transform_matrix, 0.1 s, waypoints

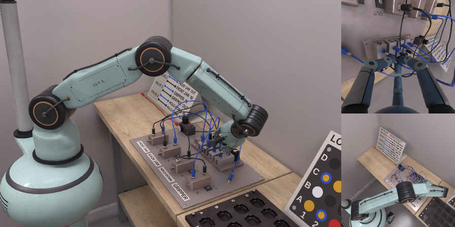R 495 -260 115, 21 69 -70, 47 55 69, 7, tips 0 -15 147, 9 5 148, -9 5 147. Camera -279 -1015 755, 53 73 -44, 81 -59 -2
matrix: -0.856 0.474 0.205 0.495 0.471 0.553 0.687 -0.260 0.212 0.685 -0.697 0.115; gripper: 0.007; thumb: 0.000 -0.015 0.147; index: 0.009 0.005 0.148; middle: -0.009 0.005 0.147

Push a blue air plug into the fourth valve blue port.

matrix: -0.855 0.478 0.201 0.496 0.468 0.545 0.696 -0.260 0.223 0.689 -0.690 0.113; gripper: 0.005; index: 0.007 0.004 0.146; middle: -0.007 0.004 0.146
